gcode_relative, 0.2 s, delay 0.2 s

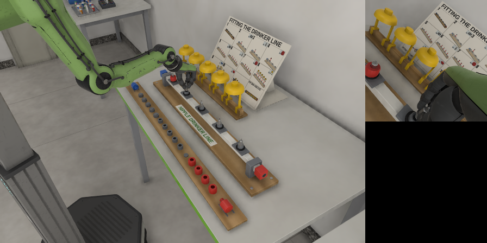R 562 -199 122, 4 0 -100, 99 -10 4, 2, tips 16 38 124, 24 56 125, 6 53 124, -10 43 56. Base. Camera -214 -915 786, 55 54 -63, 66 -75 -7

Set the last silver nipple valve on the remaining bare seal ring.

G91 G1 X0.4 Y-0.1 Z-1.0 A0.0 B0.0 C0.0 S0.0
